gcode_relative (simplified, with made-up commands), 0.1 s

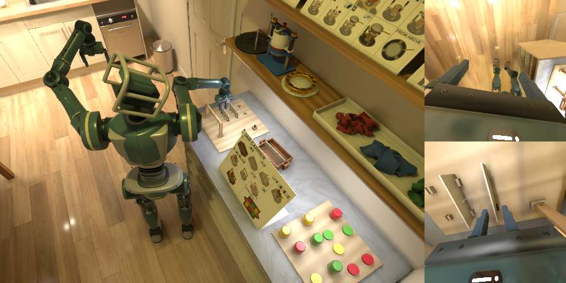R 454 -453 66, 0 1 -100, -35 94 1, 30. L 530 262 418, 0 0 -100, 0 -100 0, 110. Base. Camera -757 -210 1274, 61 -9 -79, -13 -99 1

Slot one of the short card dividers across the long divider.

T1 G91 G1 X0.0 Y0.0 Z-5.5
